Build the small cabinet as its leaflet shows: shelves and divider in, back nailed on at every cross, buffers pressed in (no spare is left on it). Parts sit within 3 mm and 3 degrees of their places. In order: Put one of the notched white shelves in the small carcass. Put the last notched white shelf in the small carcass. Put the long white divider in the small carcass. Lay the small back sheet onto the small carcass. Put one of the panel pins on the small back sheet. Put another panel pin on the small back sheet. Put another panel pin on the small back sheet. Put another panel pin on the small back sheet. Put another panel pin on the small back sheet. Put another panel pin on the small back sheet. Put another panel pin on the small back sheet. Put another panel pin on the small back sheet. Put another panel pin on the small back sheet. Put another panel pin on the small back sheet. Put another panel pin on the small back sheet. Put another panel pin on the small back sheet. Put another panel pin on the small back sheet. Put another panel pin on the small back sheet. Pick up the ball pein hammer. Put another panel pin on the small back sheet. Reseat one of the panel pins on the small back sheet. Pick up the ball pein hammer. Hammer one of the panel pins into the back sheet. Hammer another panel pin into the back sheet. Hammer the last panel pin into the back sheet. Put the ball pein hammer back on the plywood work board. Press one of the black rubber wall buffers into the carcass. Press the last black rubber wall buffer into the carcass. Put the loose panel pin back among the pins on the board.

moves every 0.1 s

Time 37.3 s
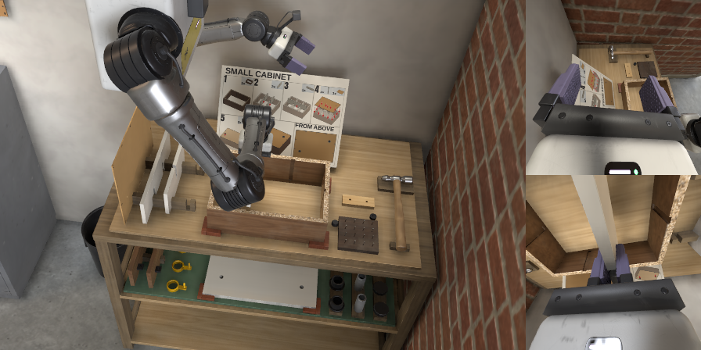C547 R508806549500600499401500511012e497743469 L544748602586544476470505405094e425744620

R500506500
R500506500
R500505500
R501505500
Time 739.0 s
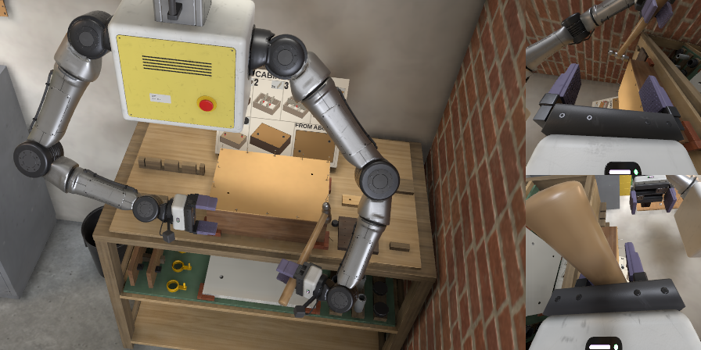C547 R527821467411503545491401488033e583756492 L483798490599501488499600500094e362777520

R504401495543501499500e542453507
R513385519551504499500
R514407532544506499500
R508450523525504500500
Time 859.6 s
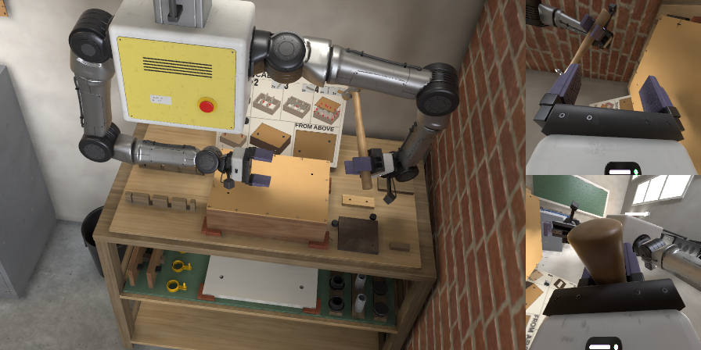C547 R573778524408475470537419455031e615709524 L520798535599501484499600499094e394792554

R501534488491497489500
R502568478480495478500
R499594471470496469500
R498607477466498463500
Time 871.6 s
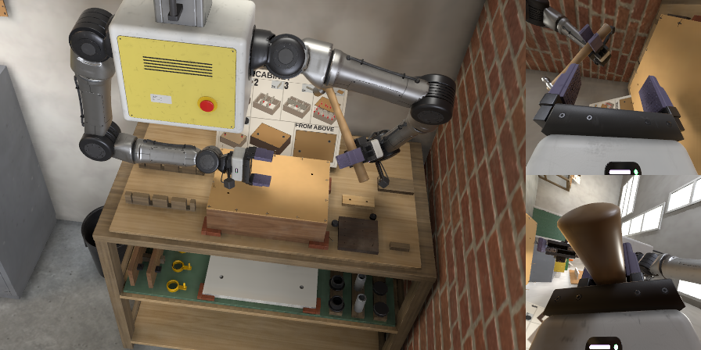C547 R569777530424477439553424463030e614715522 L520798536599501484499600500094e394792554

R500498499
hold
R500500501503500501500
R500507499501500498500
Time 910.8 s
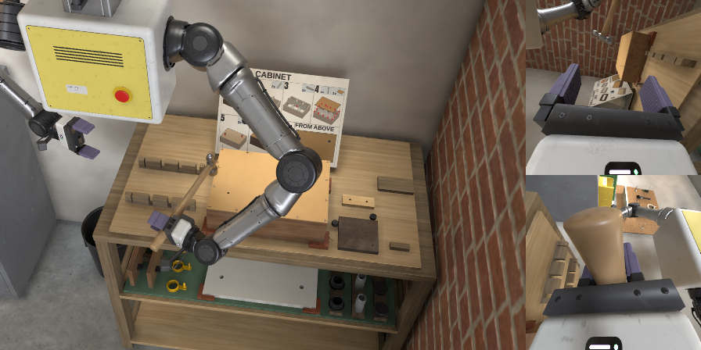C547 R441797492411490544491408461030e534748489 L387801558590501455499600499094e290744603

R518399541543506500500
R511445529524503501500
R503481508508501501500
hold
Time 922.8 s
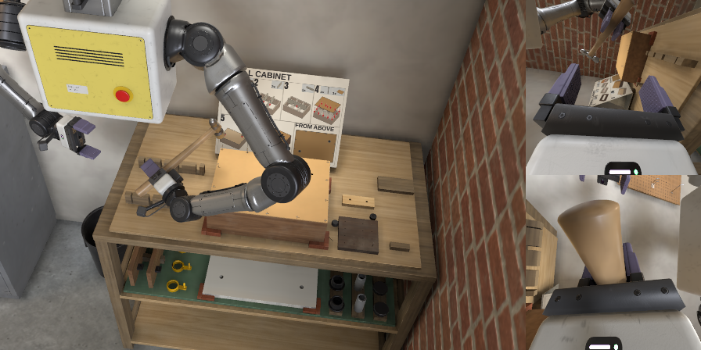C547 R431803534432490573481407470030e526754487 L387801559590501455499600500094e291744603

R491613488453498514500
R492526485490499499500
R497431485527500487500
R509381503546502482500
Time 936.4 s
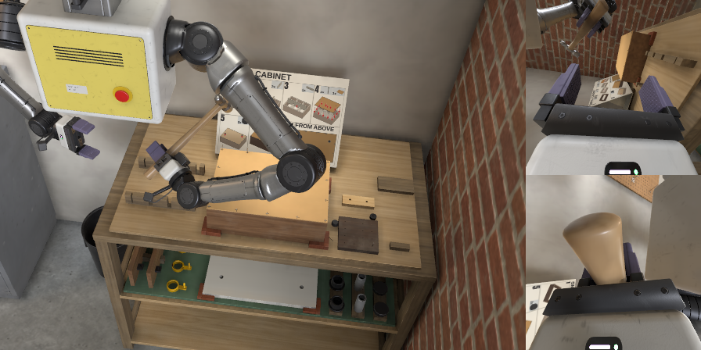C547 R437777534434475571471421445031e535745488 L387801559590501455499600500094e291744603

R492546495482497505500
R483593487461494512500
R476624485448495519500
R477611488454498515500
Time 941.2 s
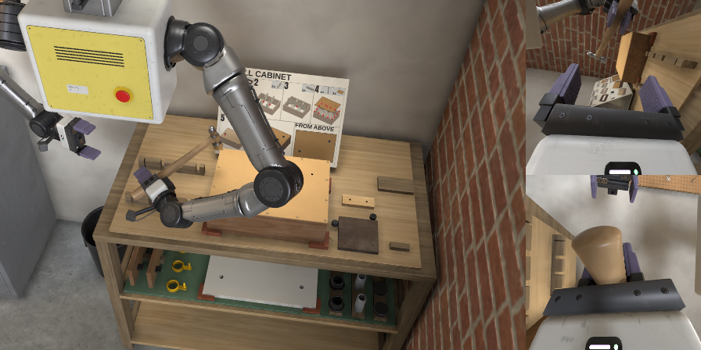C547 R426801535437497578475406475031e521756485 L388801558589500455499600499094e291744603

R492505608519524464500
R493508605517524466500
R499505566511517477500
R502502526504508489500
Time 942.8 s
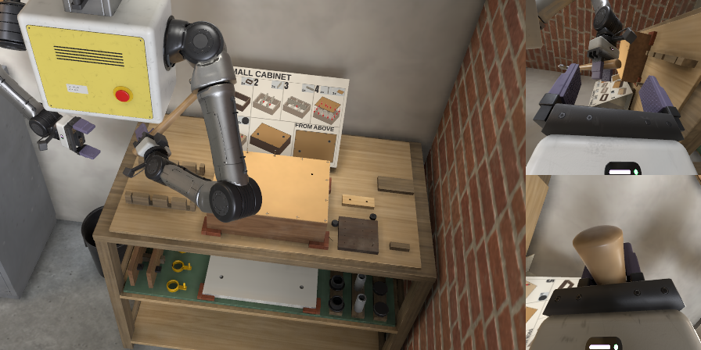C547 R424795570460501592436428473031e496762476 L387801559590501455499600500094e291744603

hold
R500500500
R499504500499500501500
R497525499491500518500
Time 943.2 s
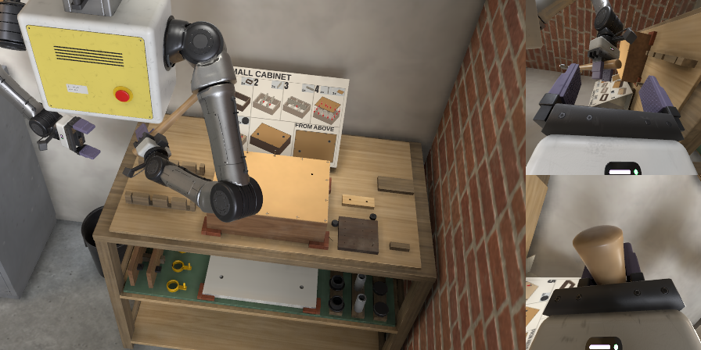C547 R424795570460500592437427473031e496762476 L387801559590501455499600500094e291744603

R494549498483500537500
R494566497478499549500
R495561496480499543500
R495514496496499505500
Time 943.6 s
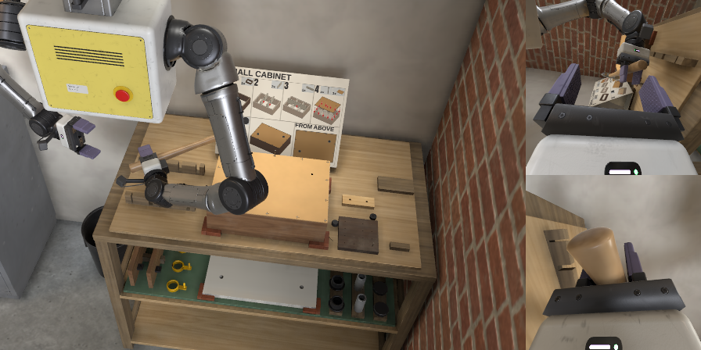C547 R422819569460499592492400496036e500775493 L387800559590501455499600500094e291744603

R496458496512500472500
R505404501530503462500
R515379509541506466500
R514412509531505480500
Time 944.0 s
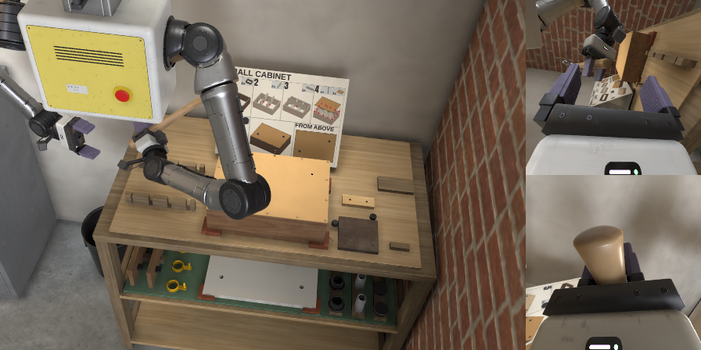C547 R424781571461480590448424461031e501765482 L387801559590501455499600500094e291744603

R506462504
hold
hold
R496547499485496510500
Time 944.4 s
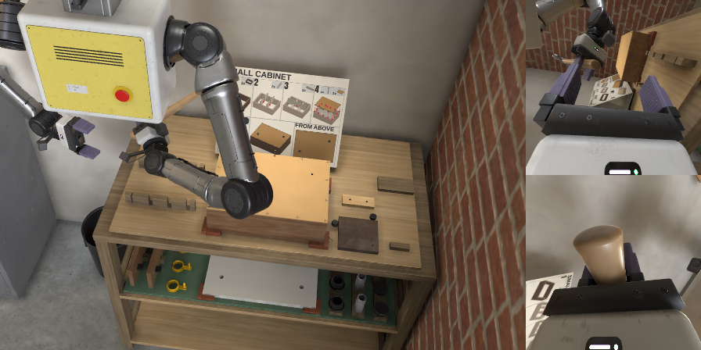C547 R425778571462475589448426457031e503764481 L387801559590501455499600500094e291744603

R492595497468493525500
R490627496457495536500
R491613496461498529500
R491527493491500502500
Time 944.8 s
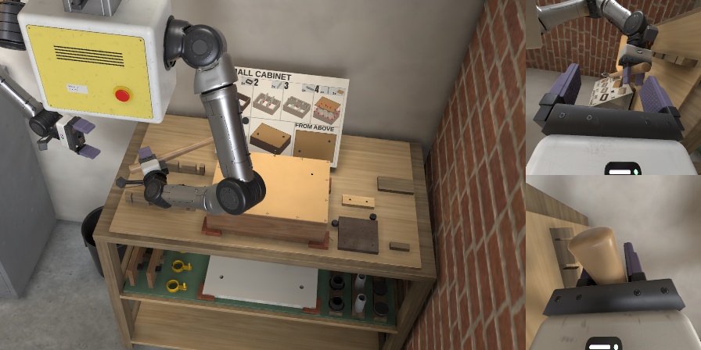C547 R421823570461505592488401500036e499775493 L387800559590501455499600500094e291744603

R493432490520500479500
R506383500537502467500
R519385513539506465500
R517428515526505477500
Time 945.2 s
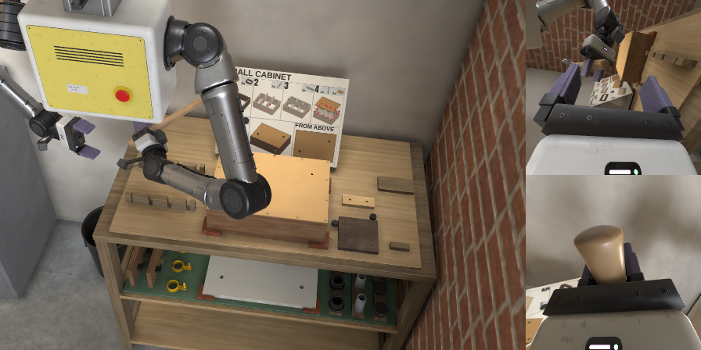C547 R424781571461479590449424460031e502766482 L387801559590501455499600500094e291744603

R507471506511503491500
hold
hold
R495546500484496511500
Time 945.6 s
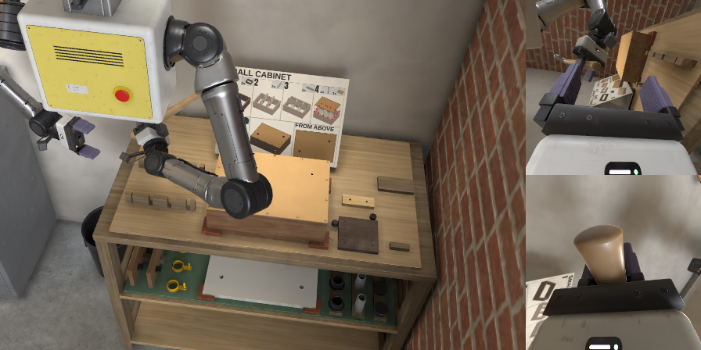C547 R425779572462476589449425458031e502765482 L387801559590501455499600500094e291744603

R491594498468493525500
R489626496458494535500
R490614496461498529500
R491527493490500502500
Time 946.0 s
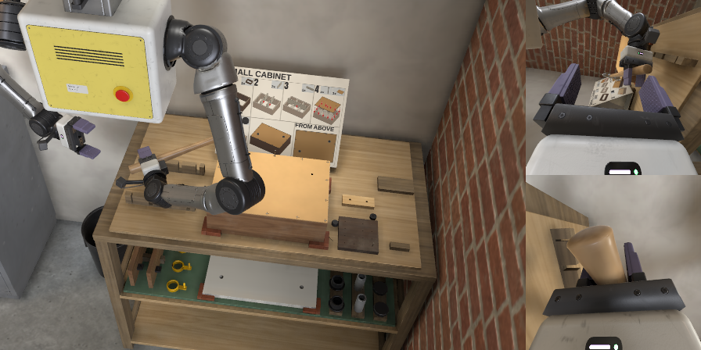C547 R421824571461505592488401500036e498776494 L387800559590501455499600500094e291744603

R493434490520500479500
R507382499537502468500
R521383514540506465500
R518426516526506477500
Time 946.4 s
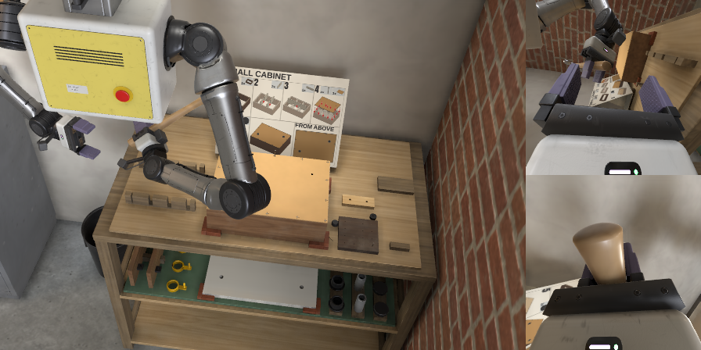C547 R424782572461479590449424460031e501767483 L387801559590501455499600500094e291744603

R507471506511503491500
hold
R500499500
R500507501498499500500
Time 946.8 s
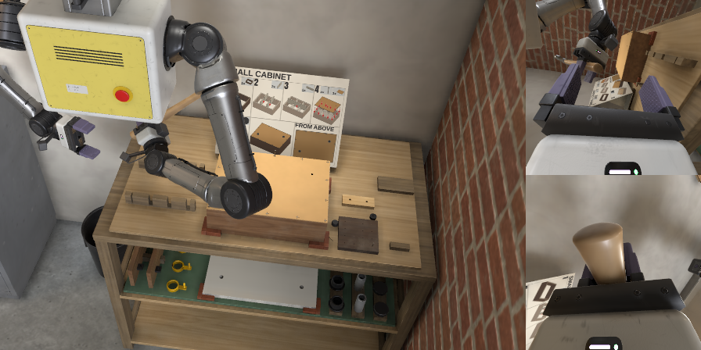C547 R425779572462475589448426457031e502766482 L387801559590501455499600500094e291744603

R496546499484496511500
R492590495469494524500
R490621493459495533500
R489614492461498529500
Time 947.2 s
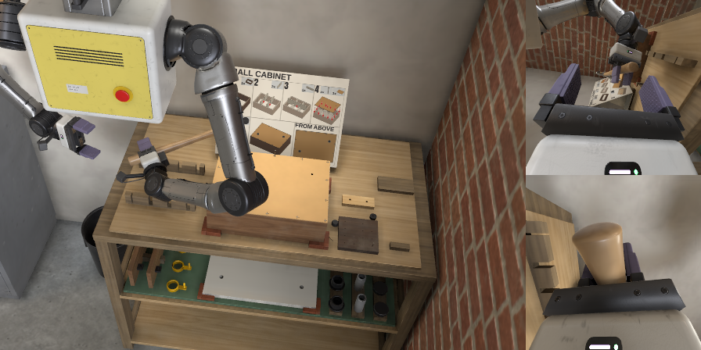C547 R422817571461499592487401493031e501773491 L387801559590501455499600500094e291744603

R490528490491499502500
R493432489520500480500
R509382502537503469500
R524384519539506466500
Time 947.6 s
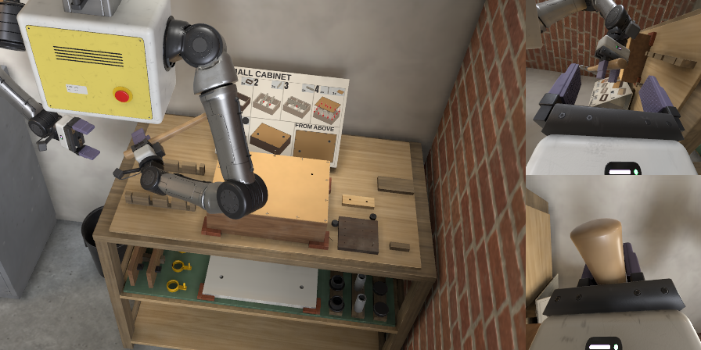C547 R422792570461485591459415468031e500769486 L387801558590501455499600499094e291744603

R520426519526505477500
R508470508511503490500
hold
hold
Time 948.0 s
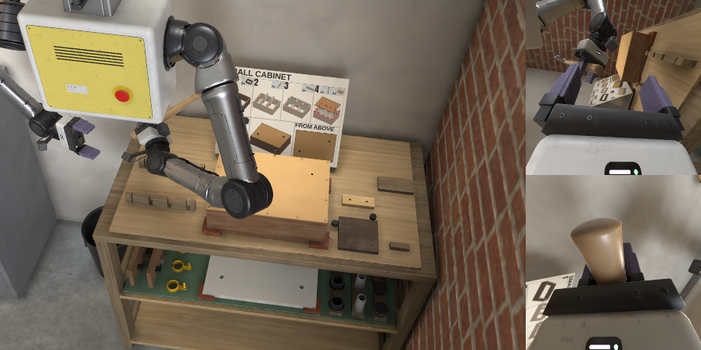C547 R426780573462475589447427457031e503766483 L387801559590501455499600500094e291744603

R496546500484496512500
R492593498468493526500
R488626495457494536500
R487614494461498529500
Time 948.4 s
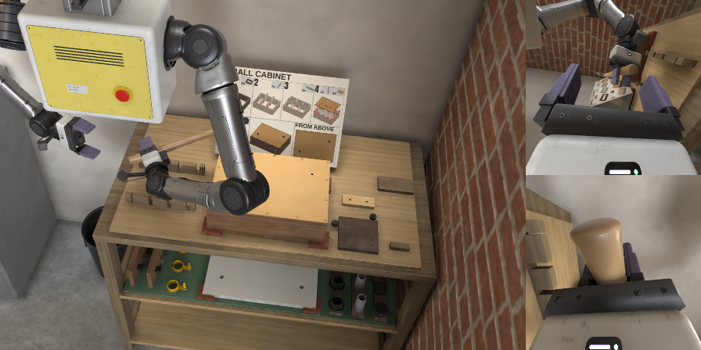C547 R423817572460499592488401493031e501774492 L387801559590501455499600500094e291744603

R488529489490500502500
R492432487521500479500
R508383501537502468500
R524384520539506466500
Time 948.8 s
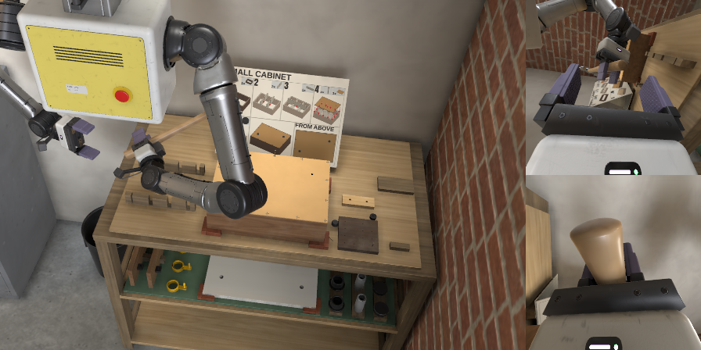C547 R421799570460489591464410474031e500770486 L387801558590501455499600499094e291744603

R521426520526505478500
R509469508512503491500
hold
hold
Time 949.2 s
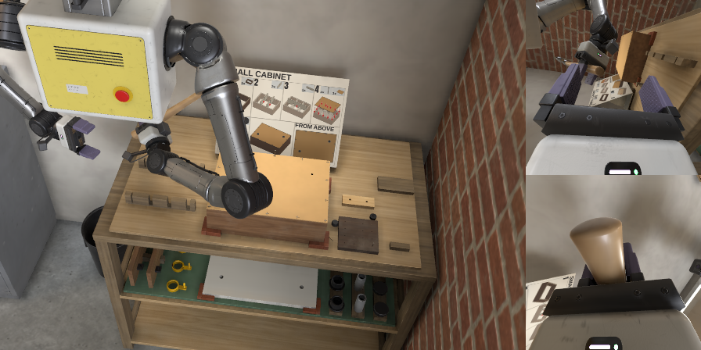C547 R426780574462475589448426457031e503767484 L387801559590501455499600500094e291744603

hold
hold
hold
hold
hold
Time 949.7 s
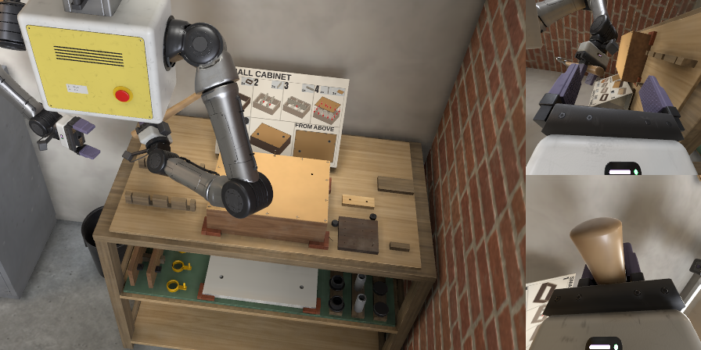C547 R426780574462475589448427457031e503767484 L387801559590501455499600500094e291744603

R495546497484496511500
R490594493467493525500
R487626490457494536500
R488614490461498530500
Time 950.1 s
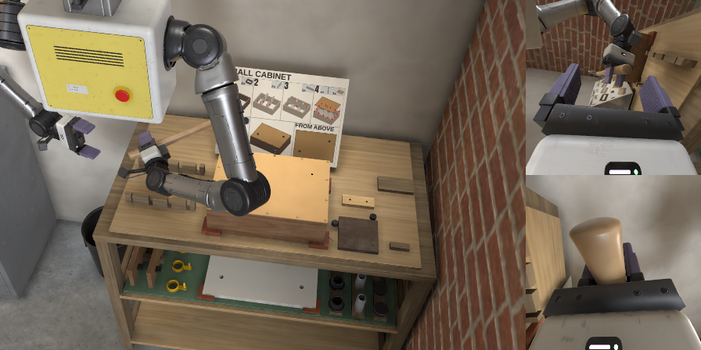C547 R424804573461490592474406479031e501774492 L387801559590501455499600500094e291744603

R489528487490500502500
R492433486520501479500
R510381502537502468500
R527382523539505467500
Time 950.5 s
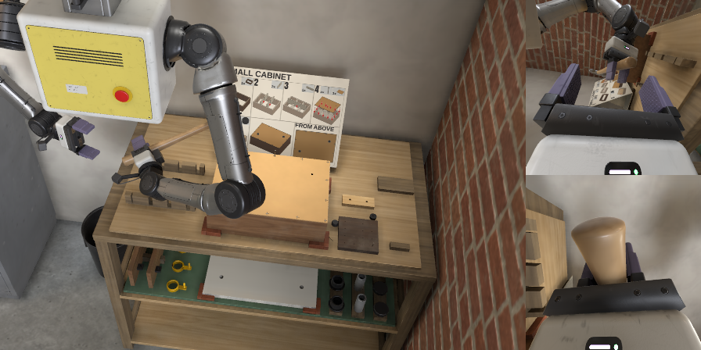C547 R421799569460489591464410474031e500770486 L387801558589501455499600499094e291744603

R524425524526505478500
R510470509
R500496499
hold
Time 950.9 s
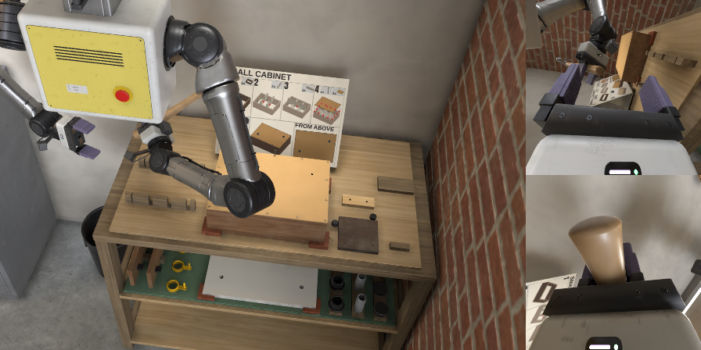C547 R427780575461476589447426457031e504766484 L387801559590501455499600500094e291744603

R499507501498500500500
R495546496484497511500
R490591490469494524500
R486622489459494533500
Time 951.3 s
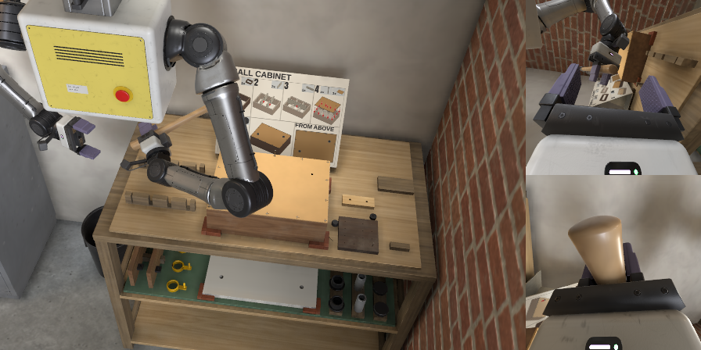C547 R425798573462487591467409473031e503770488 L387801559590501455499600500094e291744603

R486614491461497529500
R486526489491500502500
R490431487520500480500
R510380503537502469500
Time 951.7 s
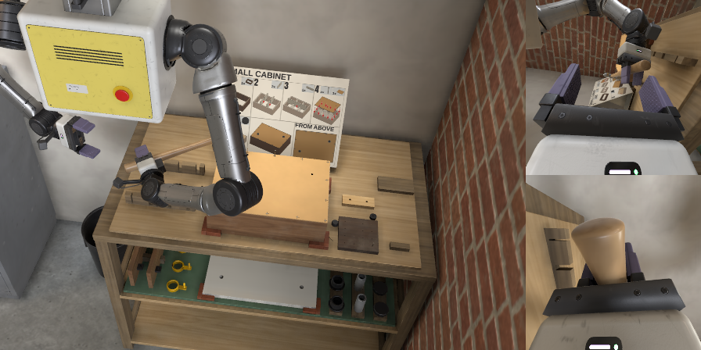C547 R419812569461497592477404487033e498773489 L387801559589501455499600500094e291744603

R531381524539506466500
R527425524526505477500
R511469510
Re504501503
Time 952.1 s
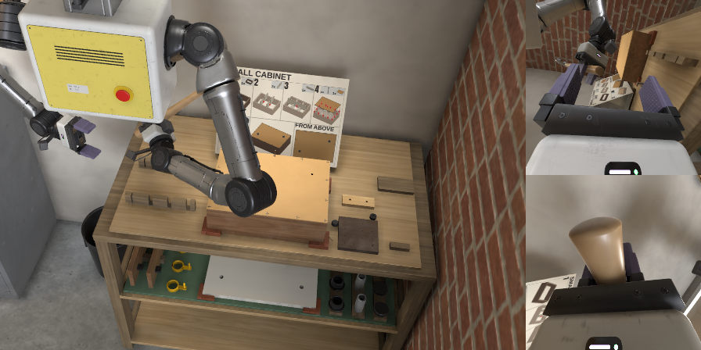C547 R428780575460477589447426458031e505766484 L388801559590501455499600500094e291744603

R500500500501501500500
R500500501
hold
R498507499497499499500
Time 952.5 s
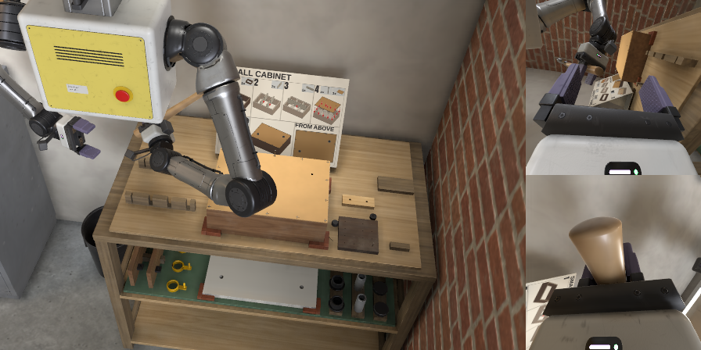C547 R428780575462475589449426457031e505767485 L387801559590501455499600500094e291744603

R493546496484497511500
R486590491469494525500
R483621489459495534500
R485614490461498530500
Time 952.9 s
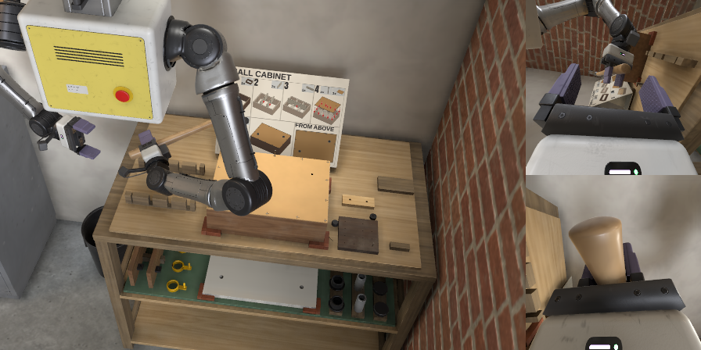C547 R424804573461491592475405480031e502774493 L387801559590501455499600500094e291744603

R487528487490500502500
R491432485521500478500
R510382500537502468500
R530384523539506466500
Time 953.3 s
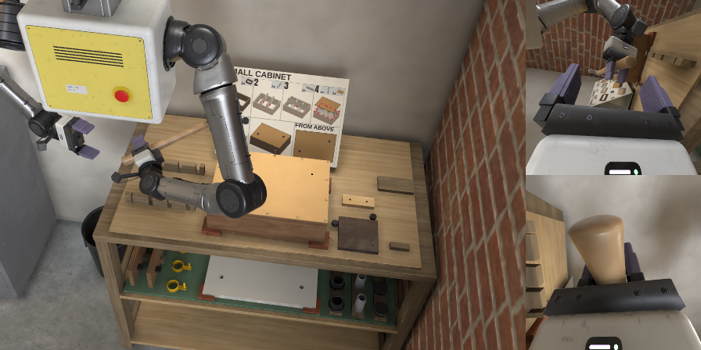C547 R421799569460489591466410474031e501770486 L387801558589501455499600499094e291744603

R527426525526505478500
R511469510512502491500
hold
R499499499
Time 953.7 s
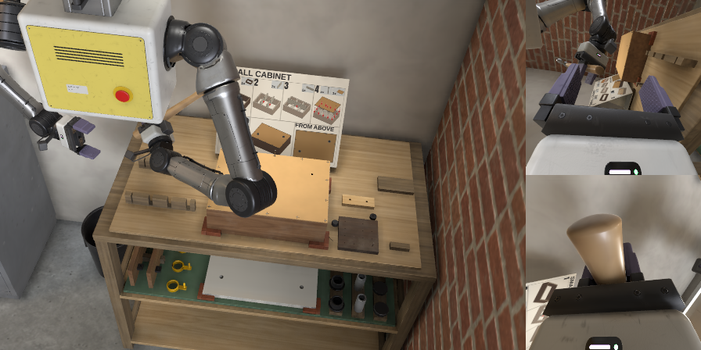C547 R427780574462475589449425457031e505767485 L387801559590501455499600500094e291744603

R500507501497500500500
R495545497484497511500
R489590492469494524500
R485622490459495534500
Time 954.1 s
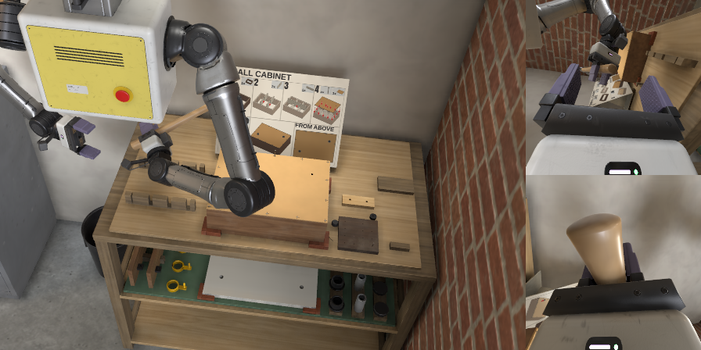C547 R426798573462487591468409473031e504770489 L387801559590501455499600500094e291744603

R484614491461498530500
R484526487491500502500
R489432485521500479500
R511382501537502468500
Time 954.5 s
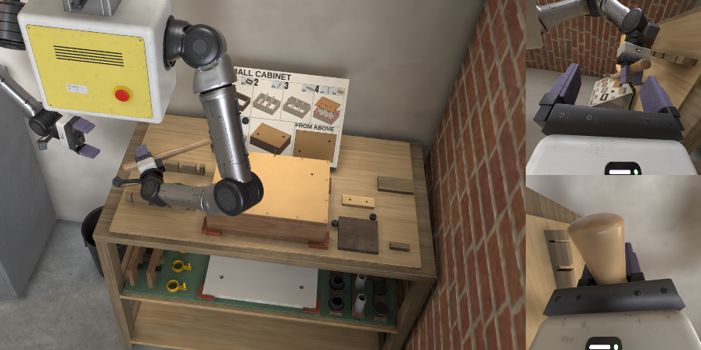C547 R419812569461497592478403487032e498773490 L387801559589501455499600500094e291744603

R532383523539506466500
R528425523526505478500
R511469509511502491500
hold
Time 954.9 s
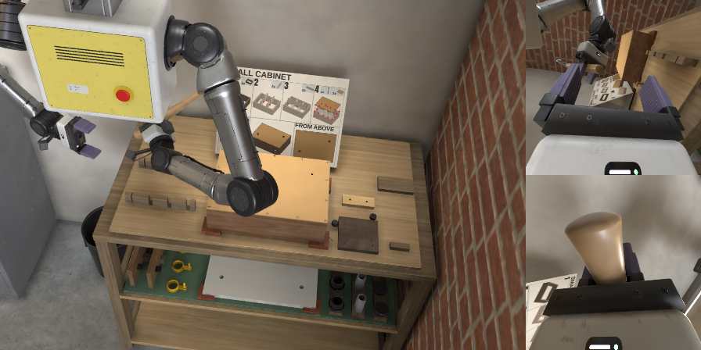C547 R428779575461476589449425458031e506766484 L388801559590501455499600500094e291744603

hold
R495546496484497511500
R490594491468494525500
R484626488458495536500
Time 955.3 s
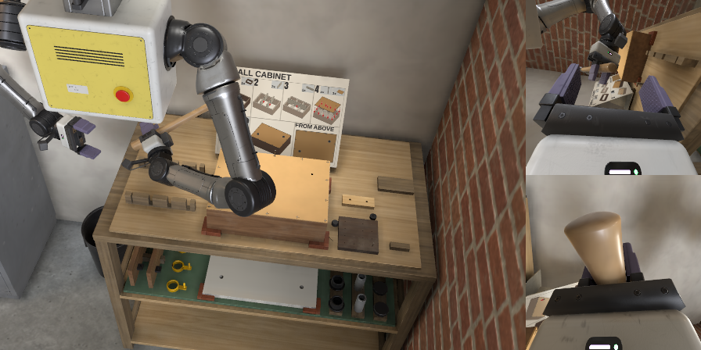C547 R426798573462487591468409474031e504770488 L387801559590501455499600500094e291744603

R483614490461498530500
R483527487490499502500
R488432485520500479500
R511381500537502468500
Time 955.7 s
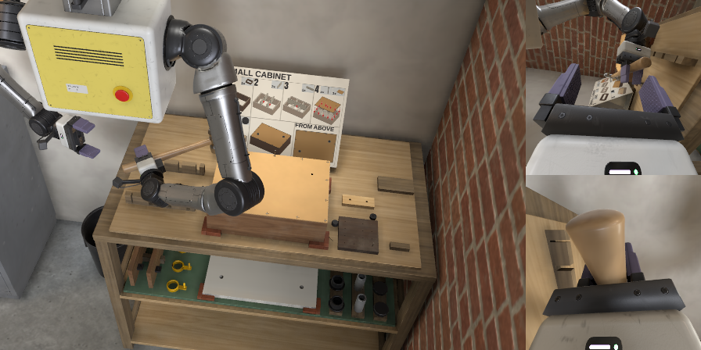C547 R419811568460497592478403488032e499773490 L387801559589501455499600500094e291744603

R534382522539506467500e531473482
R531425523526505478500
R514469510511503491500
hold
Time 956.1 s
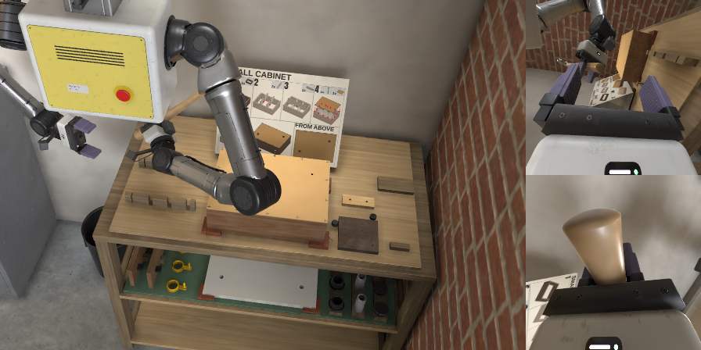C547 R429779574461477589449425458031e507765485 L388801559590501455499600500094e291744603

hold
R493545497485496511500
R487592492468493525500
R482625490457495536500
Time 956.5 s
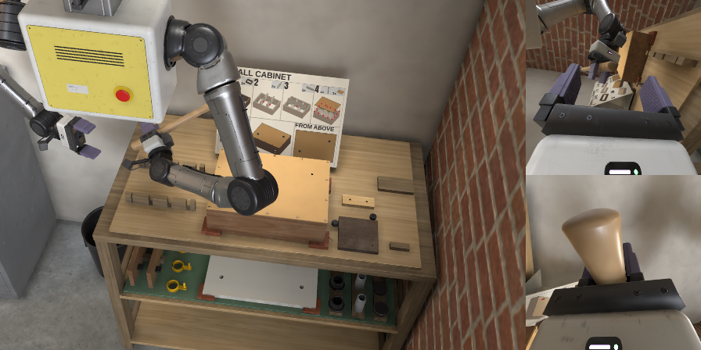C547 R426797572461487591469409474030e506770489 L388801559590501455499600500094e291744603

R482615492461498530500
R484529488491500502500
R490433484521500477500
R514380498537502468500
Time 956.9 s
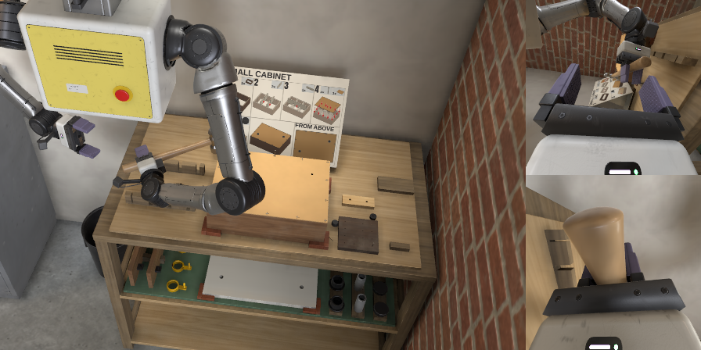C547 R419811568461497592479403488032e500773490 L387801559589501455499600500094e291744603

R539380520539505467500
R535423523526505478500
R514469510511503491500
R500495499
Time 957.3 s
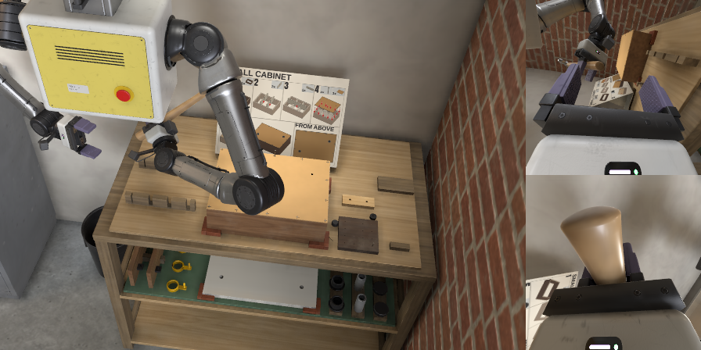C547 R431779573461476589450424458030e509764485 L388801559590501455499600500094e291744603

hold
R500507501498499500500
R494546497485496511500
R486590492469494524500
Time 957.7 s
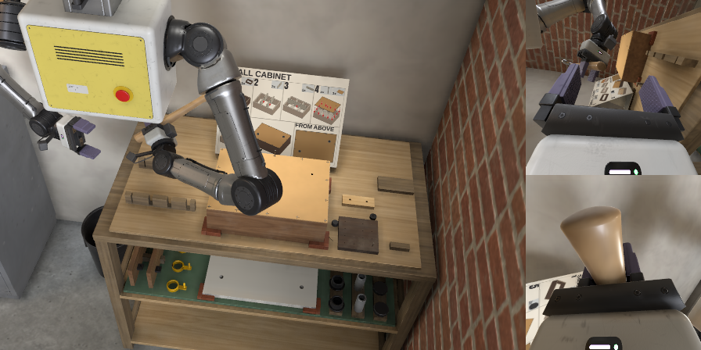C547 R430781573462477590454421460030e508766486 L387801559590501455499600500094e291744603

R481621491459495533500
R481613492461498530500
R482526489491499502500
R487431486521500478500
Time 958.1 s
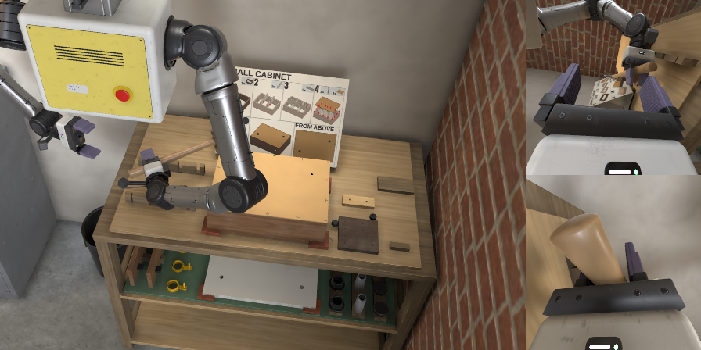C547 R422821570461503592489401498032e500775494 L387801560590501455499600500094e291744603

R514382501537503468500
R541383522539506467500
R537426523525505478500
R516468510511502491500
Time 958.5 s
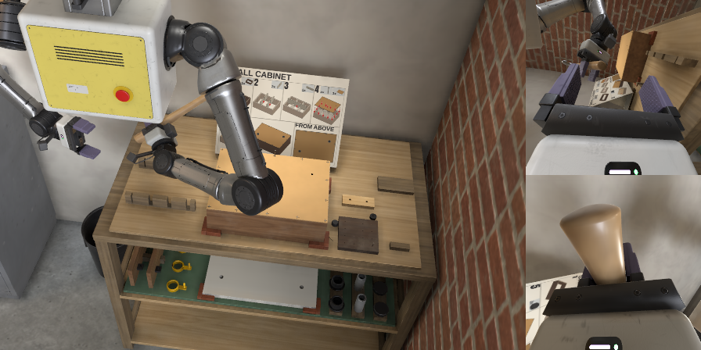C547 R431779574461478589452423459030e510764485 L388801559590501456499600500094e291744603

hold
R499500500
R500507501498499500500
R494544498484496512500
